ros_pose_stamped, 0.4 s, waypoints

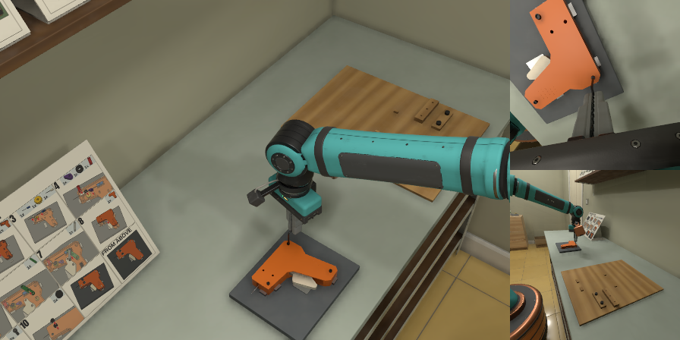R 554 277 85, -3 -1 -100, 99 12 -4, 2. Camera -65 717 1060, 60 -34 -73, -53 -85 -4
pose: {position: {x: 0.5537, y: 0.2770, z: 0.0848}, orientation: {x: -0.665, y: -0.747, z: 0.014, w: 0.011}}
gripper: {position: 0.0019}

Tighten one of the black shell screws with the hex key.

pose: {position: {x: 0.5537, y: 0.2774, z: 0.0875}, orientation: {x: -0.665, y: -0.747, z: 0.014, w: 0.011}}
gripper: {position: 0.0000}
